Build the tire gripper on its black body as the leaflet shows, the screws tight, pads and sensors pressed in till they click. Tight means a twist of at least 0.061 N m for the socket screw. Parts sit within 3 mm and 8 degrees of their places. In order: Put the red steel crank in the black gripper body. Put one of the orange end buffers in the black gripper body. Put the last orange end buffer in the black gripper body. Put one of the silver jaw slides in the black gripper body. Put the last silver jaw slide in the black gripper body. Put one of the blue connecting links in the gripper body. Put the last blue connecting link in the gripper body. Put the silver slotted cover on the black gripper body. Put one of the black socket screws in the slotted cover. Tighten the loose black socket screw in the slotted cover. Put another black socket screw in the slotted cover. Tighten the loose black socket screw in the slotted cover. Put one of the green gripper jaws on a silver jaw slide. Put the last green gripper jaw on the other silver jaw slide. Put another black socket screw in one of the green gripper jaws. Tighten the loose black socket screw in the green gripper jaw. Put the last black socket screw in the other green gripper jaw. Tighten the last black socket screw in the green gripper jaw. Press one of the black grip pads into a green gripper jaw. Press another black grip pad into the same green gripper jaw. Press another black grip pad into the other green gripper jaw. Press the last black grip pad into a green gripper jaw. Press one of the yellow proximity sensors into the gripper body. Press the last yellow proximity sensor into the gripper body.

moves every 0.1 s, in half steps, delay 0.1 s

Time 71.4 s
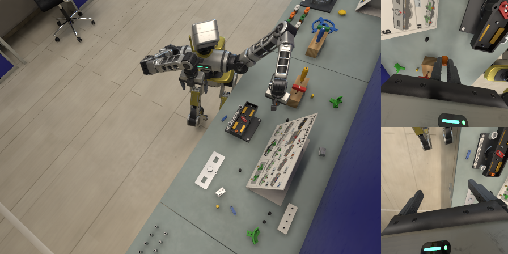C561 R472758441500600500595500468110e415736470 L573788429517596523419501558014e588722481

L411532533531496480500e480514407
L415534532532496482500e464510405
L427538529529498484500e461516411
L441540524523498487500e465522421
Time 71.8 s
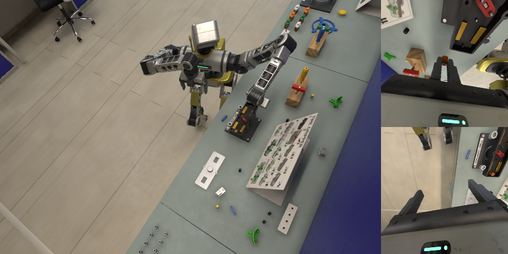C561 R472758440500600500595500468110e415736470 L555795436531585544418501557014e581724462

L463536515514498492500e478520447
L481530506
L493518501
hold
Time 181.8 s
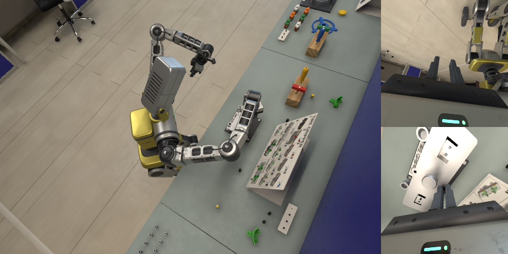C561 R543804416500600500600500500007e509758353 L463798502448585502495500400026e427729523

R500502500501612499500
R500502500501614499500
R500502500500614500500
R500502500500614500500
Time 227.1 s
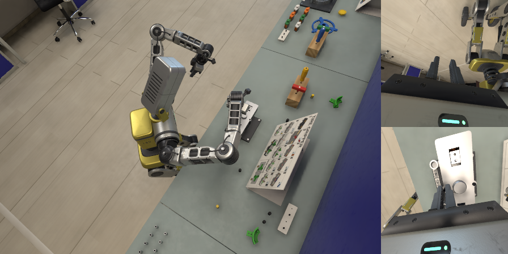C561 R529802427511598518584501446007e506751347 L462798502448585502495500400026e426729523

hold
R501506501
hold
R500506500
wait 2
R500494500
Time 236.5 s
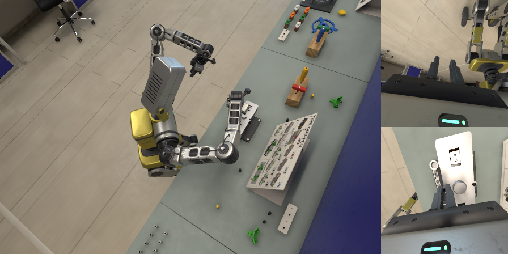C561 R529802427512598518584500446007e506750347 L462798502448585502495500400026e427729523

hold
R501506499
R503506500
R501506501
hold
R500506500
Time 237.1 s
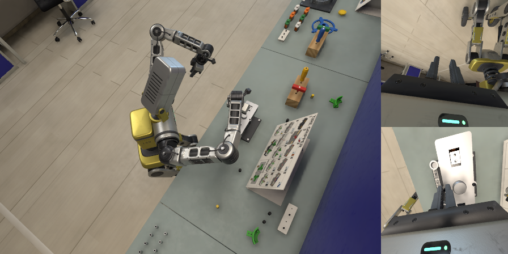C561 R529802427511598518584500446007e506750348 L462798502448585502495500400026e427729523

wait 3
R500506503
R499506501
R496506501
R496506498
R499506496
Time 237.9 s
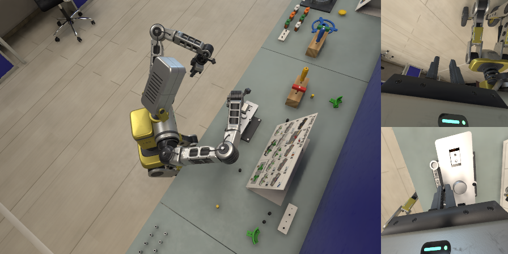C561 R529802428512598518584500446007e506750348 L463798502448585502495500400026e426729523

R502506496
R504506496
R504506499
R504506502
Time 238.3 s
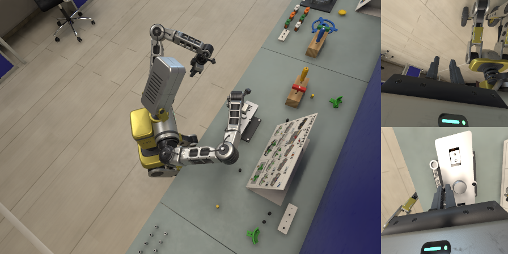C561 R529802427511598518584501446007e506751347 L462798502448585502495500400026e426729523

R503506503
R500506503
hold
R500506500
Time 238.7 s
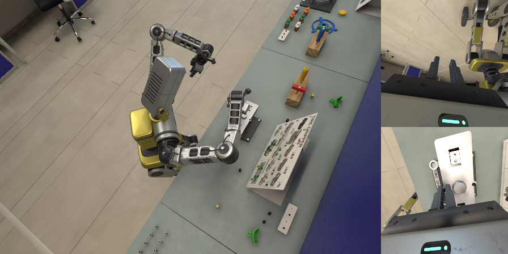C561 R529802427511598518584500446007e506750348 L462798502448585502495500400026e427729523

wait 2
R499506499
R499504499
R497504497
hold
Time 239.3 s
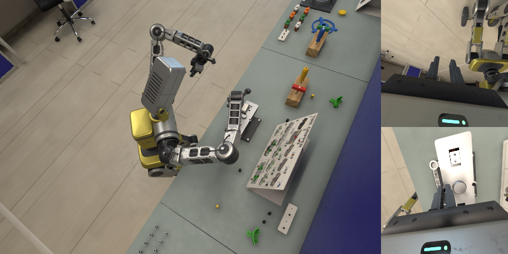C561 R529802427512598518584500446007e506750347 L463798502447585502495500400026e426729523

R499504496
R499504496
hold
R499500496
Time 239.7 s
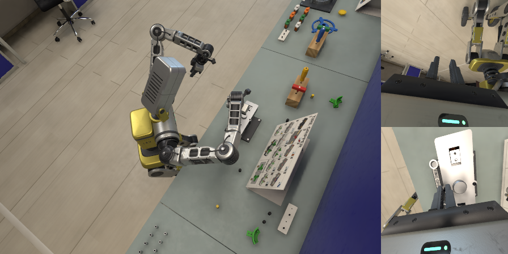C561 R529803427511598518584500446007e506751347 L463798502447585502495500400026e426729523

hold
R499500496
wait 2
R500502497
R500506497
R500508500
R500508500
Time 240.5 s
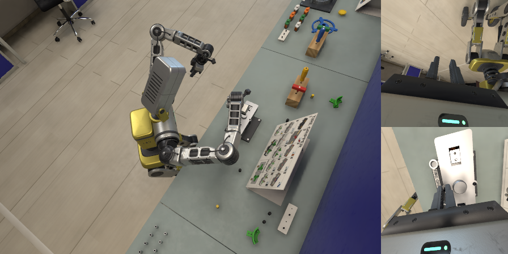C561 R529803427511598518584500446007e506751347 L463798502448585502495500400026e426729523

hold
hold
hold
R500504500500500500514
R500504500500500500509
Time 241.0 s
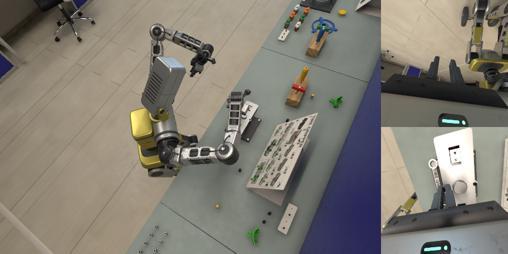C561 R529804427511598518584500446018e506751347 L463798502448585502495500400026e427729523

hold
hold
R500488500
R500470500
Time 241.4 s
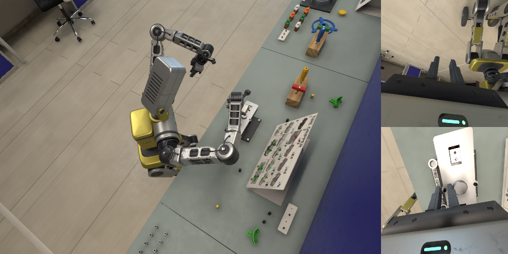C561 R529803427511598518584500446016e506751347 L463798502447585502495500400026e426729523

R500468500496500504500
R499484499485500511500
R497498497478500515500
R496502496475500515500
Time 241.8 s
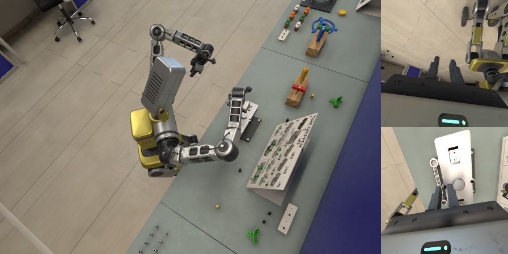C561 R529799427505599509584501446016e506749353 L463798502447585502495500400026e426729523

R499500496480476510500
R499500499490434504500
R500502500497406500500
R501500499500396500500
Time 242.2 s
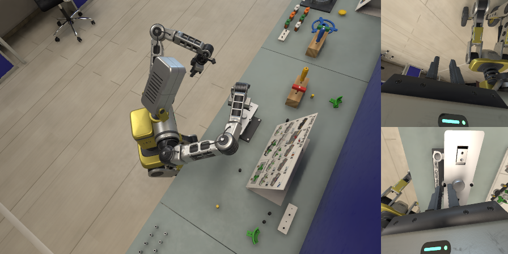C561 R528799426500600500599500484016e507751358 L463798502447585502495500400026e426729523

R501500499500394500500e504510499
R500500500501394499500
R500500500500394500500
R500500500500394500500
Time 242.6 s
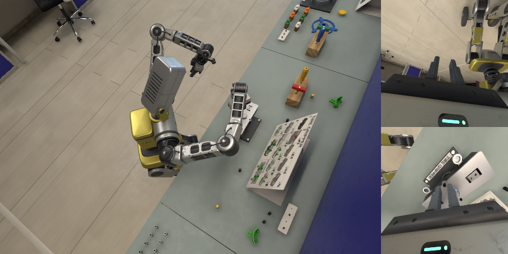C561 R528799426500600500582500558016e508753357 L463798502448585502495500400026e427729523

R499500501500392500500
R500500500500392500500
R500502500500394500500
R500500500500394500500
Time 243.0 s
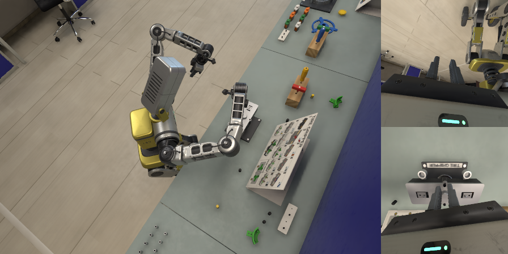C561 R528799426500600500516500599016e509756358 L463798502447585502495500400026e427729523

R500500500500394500500e501506501
R500500500500394500500
R500500500500394500500
R500500500500394500500
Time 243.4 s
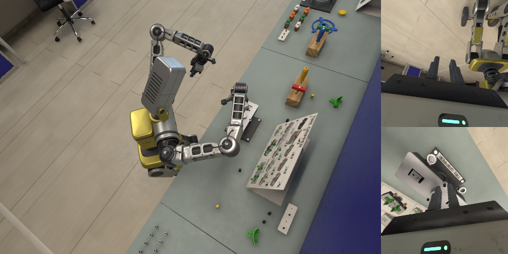C561 R528799426500600500442500581016e509758358 L463798502448585502495500400026e426729523

R500500500500418500500
R500500500500458500500
hold
hold
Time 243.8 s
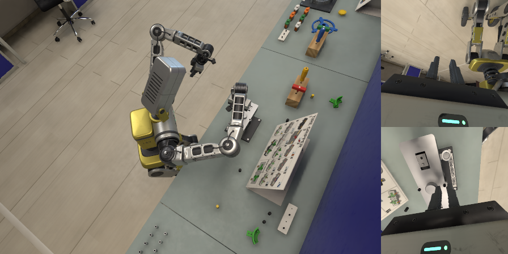C561 R528799426500600500416500553016e510760358 L463798502448585502495500400026e426729523

hold
hold
R501514501
R501526501499502499500
R500524500
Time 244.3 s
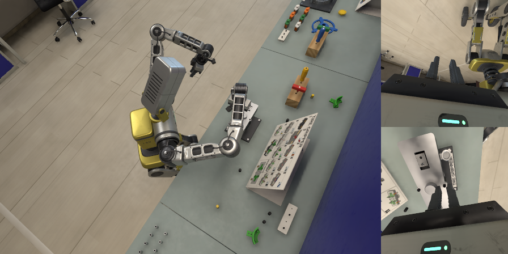C561 R529802426500600500416500554016e510761358 L463798502447585502495500400026e426729523

R499514499
hold
hold
R501500501500500500484
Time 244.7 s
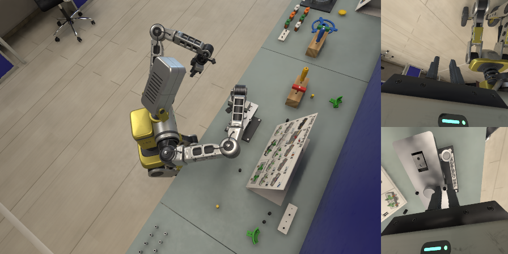C561 R528804426500600500416500555016e510762358 L463798502447585502495500400026e426729523

hold
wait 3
R500502500
hold
R500504500
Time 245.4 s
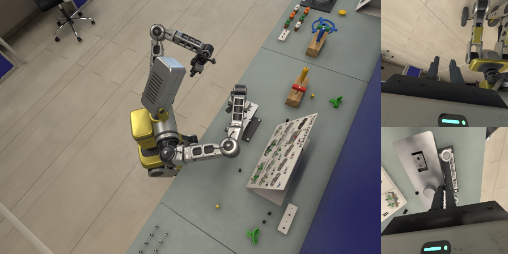C561 R528804426501600500416501555007e510762358 L463798502448585502495500400026e426729523

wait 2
R500504500500546500500
R500504500500592500500e497486500
R500504500501612501500
R500504500501614501500
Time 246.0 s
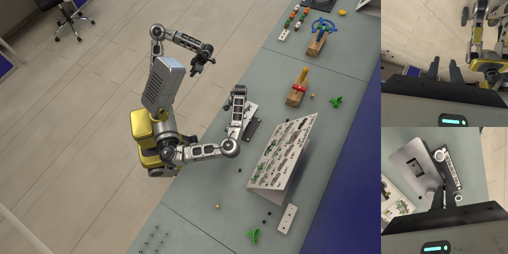C561 R528804426500600500446501584007e510760357 L463798502448585502495500400026e427729523

R500504500500614500500
R500504500500614500500
R501504501500614500500
R501504501500614500500
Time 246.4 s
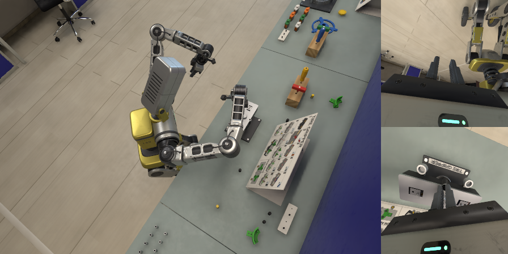C561 R528804426500600500526500596007e509758357 L462798502448585502495500400026e427729523

R501504501500614500500
R501504501500614500500e496486498
R501504501501614499500
R501504501500614497500
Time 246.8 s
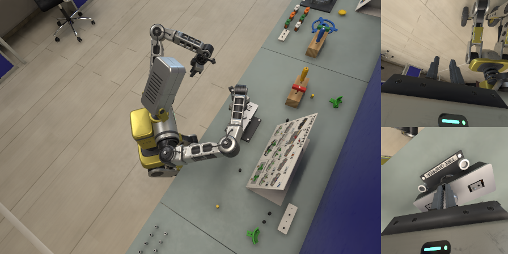C561 R528804426499600500589501545007e508755357 L462798502448585502495500400026e427729523

R501504501500614500500
R501504501500614500500
R501504501500614500500e493480501
R501502501499614499500
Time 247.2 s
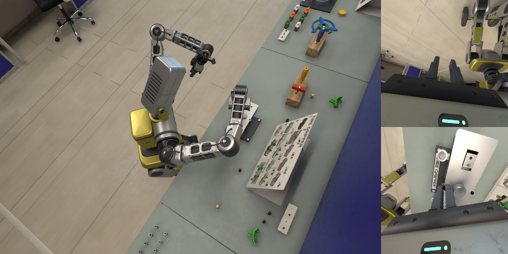C561 R528804426499600500593500464007e507752357 L462798502448585502495500400026e427729523

R501502501499616499500
R501502501500614497500
R501502501501614499500
R501502501500614500500
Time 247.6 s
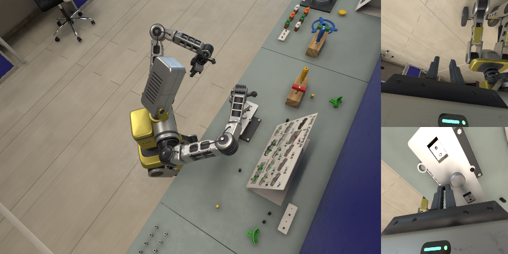C561 R528804426500600500536500407007e506748358 L462798502448585502495500400026e426729523

R501502501500614500500
R501502501499614499500
R501502501499614499500e488476505
R501502501500614500500
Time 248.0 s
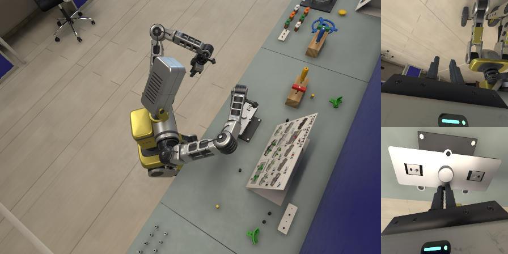C561 R528804426500600500455499411007e504744359 L462798502448585502495500400026e426729523

R501502501501614499500
R501502501499614499500
R501502501499612499500
R501502501500604500500
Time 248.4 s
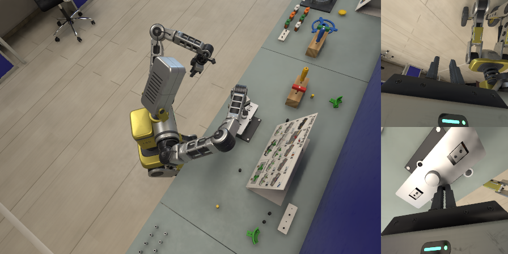C561 R528804426500600499403500474007e502740360 L462798502448585502495500400026e427729523

R501502501501566499500
R501502501500526500500
hold
hold
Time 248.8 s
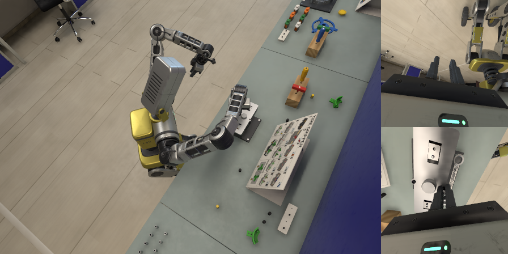C561 R528804426499600499401500514007e501738361 L462798502447585502495500400026e427729523

R500502500501498499514
R500502500501498499508
R503502500
hold
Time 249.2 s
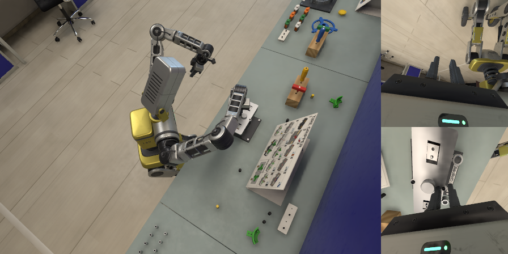C561 R528804426500600500401500514015e501738360 L463798502447585502495500400026e427729523

R500496500
R500482500
R500468500500492500500
R500474500500454500500e496494501
